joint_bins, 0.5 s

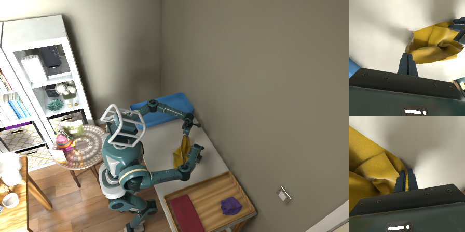R joints 83 8 -109 58 -84 69 12, 548 -44 773, -1 3 -100, 61 -79 -3, 9. L joints 89 25 -92 71 -91 88 6, 564 146 902, 0 1 -100, -64 -77 -1, 2. Torso joints 355. Base. Camera -37 -936 2451, 27 62 -73, 93 -36 4

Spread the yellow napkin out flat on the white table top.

127 127 130 125 131 130 125 16 128 128 128 128 128 128 128 1 128 128 128 128
